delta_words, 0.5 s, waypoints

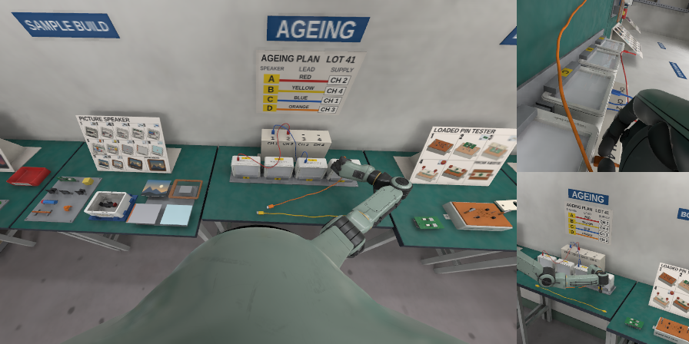R 405 668 536, -2 40 92, -100 -9 2, 0, tips 18 46 128, 25 68 133, 8 54 75, -13 51 67. Base. Camera 1575, 0 81 58, 100 0 0

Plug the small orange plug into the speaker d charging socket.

R right 1 down 4 away 2 tipleft 6 open 1t506517491i503481487m500499501r500500500
